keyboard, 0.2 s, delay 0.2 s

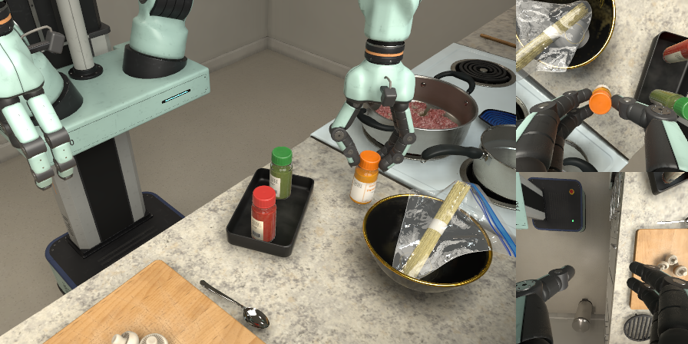R -315 377 507, 0 100 0, 71 0 -71, 91, tips 0 -58 176, 15 56 178, -15 56 178. L 202 482 643, 0 99 -14, -100 0 -1, 28, tips 0 26 175, 15 -26 178, -15 -25 177. Camera 597, 0 63 78, 100 -1 0

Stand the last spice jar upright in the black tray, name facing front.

L> a12 r11 s5 e8 x15 thumb 0 2 0 index 0 -1 0 middle 0 -1 0
